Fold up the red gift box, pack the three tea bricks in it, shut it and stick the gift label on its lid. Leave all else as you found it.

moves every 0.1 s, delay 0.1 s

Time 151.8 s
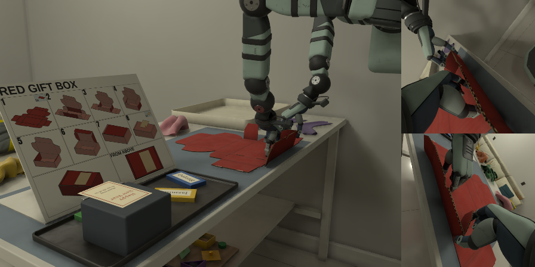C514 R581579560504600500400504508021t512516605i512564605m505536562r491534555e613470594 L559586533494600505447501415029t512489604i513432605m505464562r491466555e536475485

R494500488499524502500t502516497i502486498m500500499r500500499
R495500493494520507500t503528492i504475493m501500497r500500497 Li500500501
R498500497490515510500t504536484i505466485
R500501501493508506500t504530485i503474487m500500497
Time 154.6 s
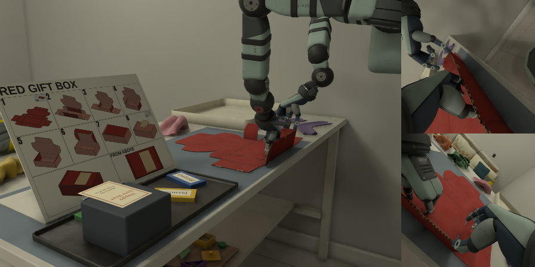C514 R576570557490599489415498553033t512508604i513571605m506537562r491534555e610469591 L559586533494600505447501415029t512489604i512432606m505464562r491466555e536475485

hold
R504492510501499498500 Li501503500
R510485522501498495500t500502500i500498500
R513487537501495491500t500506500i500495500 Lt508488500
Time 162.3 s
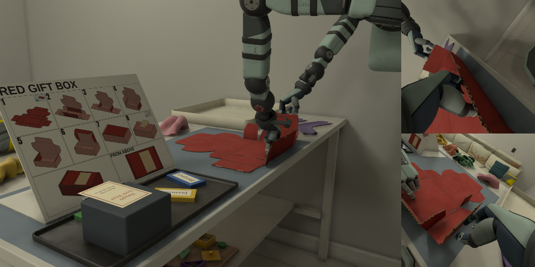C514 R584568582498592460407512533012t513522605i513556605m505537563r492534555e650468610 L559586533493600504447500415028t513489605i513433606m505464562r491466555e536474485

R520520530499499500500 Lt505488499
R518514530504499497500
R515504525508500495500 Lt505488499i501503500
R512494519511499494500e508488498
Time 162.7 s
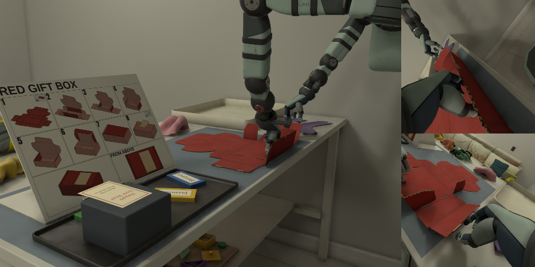C514 R592575594499592462406513533012t513522605i513557605m505537563r492534555e656472612 L559586533493600504448500415028t513489605i513433605m505464562r491466555e536475485

R503478510513492499500
R496467501513484504500
R493469498510484506500 Lt505489499i501503500
R494479498507488504500
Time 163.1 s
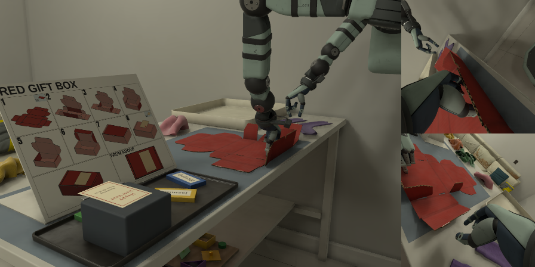C514 R593565598502598479402506521012t513522605i513557605m505537563r492534555e661465610 L559586533493600504448500415028t513489605i513433605m505464562r491466555e536475485

R496490499504494502500
R497497500
hold
hold
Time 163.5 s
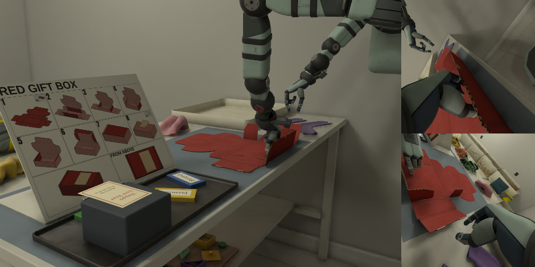C514 R592561599500599484401503513012t513522605i513557605m505537563r492534555e663461609 L559586533493600504448500415028t513489605i513433605m505464562r491466555e536475485

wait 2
R499500499
Li501502500
R499500499
Lt504489499
hold
Li501503501
L501511497
L502503498
L502495500
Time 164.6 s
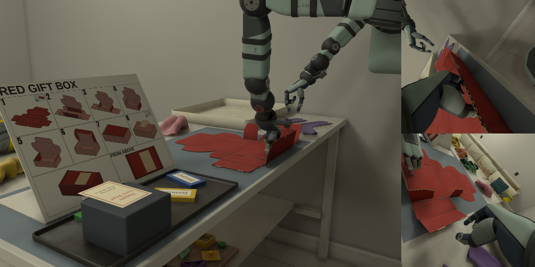C514 R592561598501599484401503514012t513522605i513557605m505537563r492534555e663461609 L559586533494600504448500415028t513488604i512432605m505464562r491466555e536475485

L502489500t502496500
R499499494501497501500t500497500i500502500 L501473500t498506501i500499500e500477494
R493498486502492501500t500494500i500506500 L500453499t496509501e502460489
R484497477503485502500t500491500i500509500 L494445497500494500500t496499500i499505499e504451483
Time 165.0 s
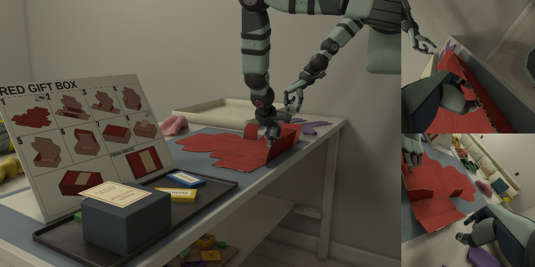C514 R591562598501599484401502512013t513522605i513557605m505537563r492534555e663461609 L559580533494600504447500415019t516480604i513435606m505464562r491466555e536469484

R476497468505478503500t500491500i500509500 L484449493499485499500t498495500e505454477
R472497462506474503500t500494500 L473464487497474498500e502467472
R469496458507472504500 L465480481496466497500t500496500i500504500e499480473
R468496457507470504500 L461492478496462497500t500500499i500502501
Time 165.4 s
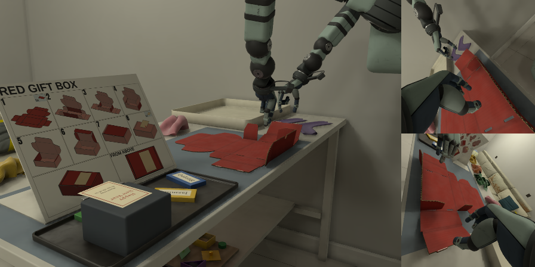C514 R582560586501600491402499483027t513512605i513567606m505537563r492534555e650459608 L553560531495600501467499406016t513480605i513439605m505464562r491466555e538450474

R469496457506470504500 L460496478497460498500t501491498i501509499m500500499r500500499
R471496459506472504500 L460496479497460498500t500499500i500501500m500500501r501500500
R474495462506474504500 L461496481496461498500t500498500i500505499m500500501
R479496469505478503500e470500484 L466496483497465498500t499504501i499498501m500500501r500500501
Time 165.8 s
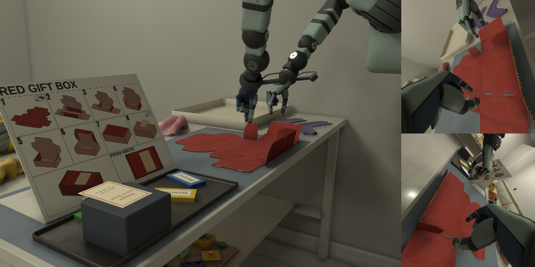C514 R568559569497600500418498443028t512511605i513567605m505537563r492534555e631457602 L536557521501600494524494403008t513475604i513445605m506464562r492466555e537445466

R485498479503485502500 L475495486498474499500i500499500
R492499489501492502500 L485496491498484499500
R498499496 Lt500501500
hold
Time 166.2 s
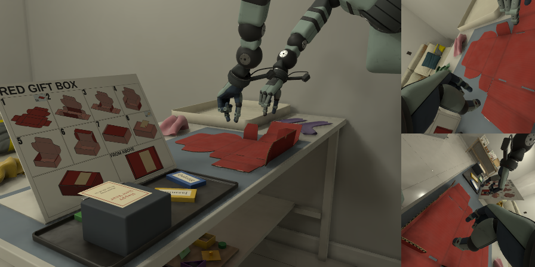C514 R561558559493600504434499424028t512511605i513567605m505537563r492534555e621457596 L525555516506599492559490420012t513478604i513444605m506464563r492466556e539443465

R501500500500500500500 L502500500
hold
hold
hold
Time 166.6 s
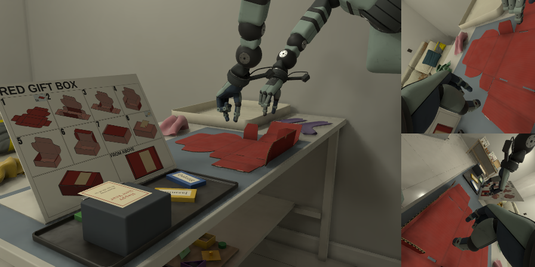C514 R561558559493600504435498424028t512511605i513567605m505537563r492534555e621457596 L525555516506599491560489421013t513479604i513443605m506464563r492466556e539443465

L501500499
R503499500
hold
L501500500
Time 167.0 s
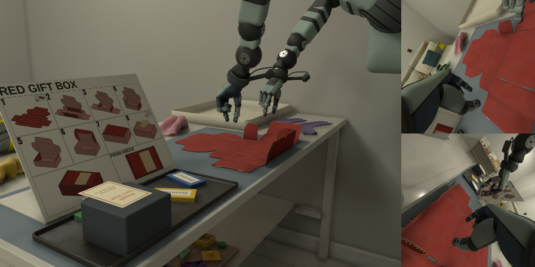C514 R561558559493600504435498424028t512511605i513567605m505537563r492534555e621457596 L524555515506599491560489421013t513479604i513443605m506464563r492466556e539443465

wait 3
Rt500498500i500503500m500500503r500500501
Rt500491501i502510501m499502518r500499511 L501500499
Rt500484500i504517500m498519535r499506532
Rt500482498i504517498m498546537r498537545
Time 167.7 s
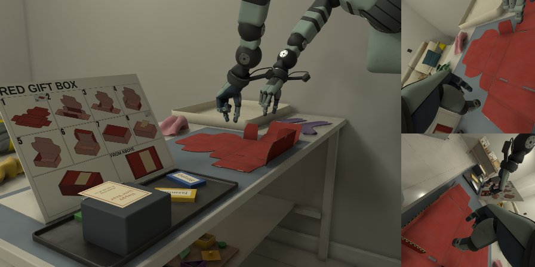C514 R561558559493600504435498424033t512508605i513571606m505536568r492533558e622457596 L524555516506599491560489421013t513479604i513443605m506464563r492466556e539443466

Rt500487498i503511498m499545524r498552535
Rm500534507r499544514
Rm500516500r500522500
Rr500512498
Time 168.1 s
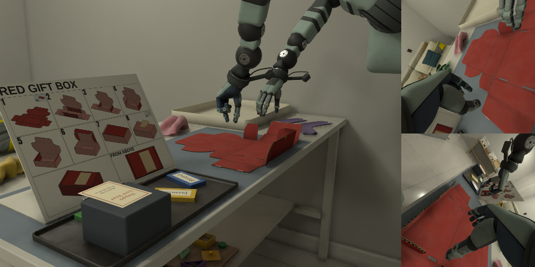C514 R561558559493600504435498424080t512490603i517589604m503582606r490578604e622457596 L524555515506599491560489421013t513479604i513443605m506464563r492466556e539443466

hold
R500501499t500505501i500499501m500498500r500500499 L500500500500499500500
R497511498t500509501i500495501m500494500r500493500 L497507501498498500500
R493523496t500511501i500492501m500491500r500490500 L494516503496497501500
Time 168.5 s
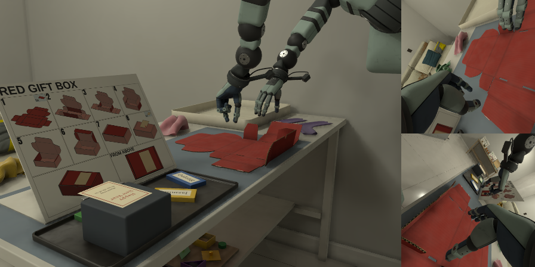C514 R561558559493600504435498424080t512491604i517588604m503589605r490589602e621457596 L524556516506599491560489421013t513479604i513443605m506464563r492466556e539443466

R489538494t500511500i500490500m500490500r500489500 L488528506493494502500
R487548492500501500500t500511500i500490500m500489500r500489500 L483537508491492502500
R489545492t500506500i500490500m500489500r500489500 L482541509490492502500
R492535494t500505500i500495500m500495500r500496500 L483539508490492502500
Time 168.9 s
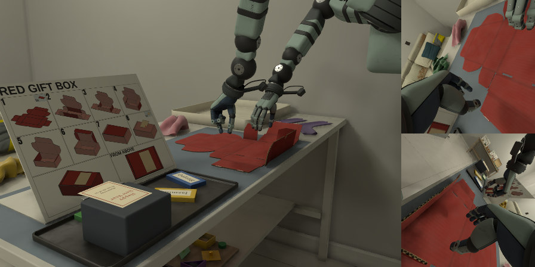C514 R557573557493600504434499424059t513505605i517577605m503577605r490575602e613469594 L519567518506598482567483427013t513479604i513443605m506464563r492466556e538452477

R497526497t500504500i500495500m500495500r500496500 L489532506493494502500
R501522499t500501500i501500500m500499500 L495524504496497501500
R502518500t501511499i500494500m500496500 L500518503498499501500
R503516500t500501500i500499500m500499500 L503515504
